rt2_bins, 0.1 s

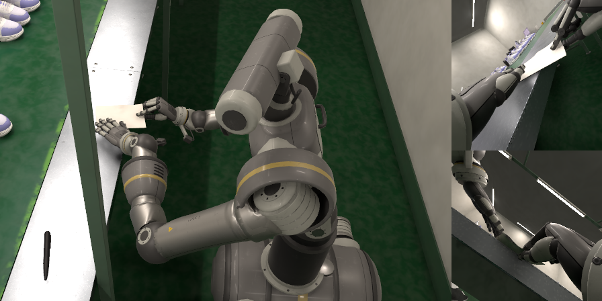R 543 -363 808, 95 16 -26, 26 4 96, 0, tips 13 34 106, 14 44 106, 5 37 61, -8 34 54, -18 33 49. L 595 -243 786, 27 -24 -93, -61 71 -36, 25, tips 46 -87 62, 23 -120 81, 3 -129 86, -15 -121 82, -33 -104 71. Camera 360 800 1910, -6 -69 -73, -99 -2 11

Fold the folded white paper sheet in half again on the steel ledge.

0 128 128 128 128 128 128 255 128 128 128 128 128 128 128 128 127 128 129 127 128 128 128 128 128 128 128 128 128 175 128 128 128 128 128 128 128 128 128 128 128 128 128 128 128
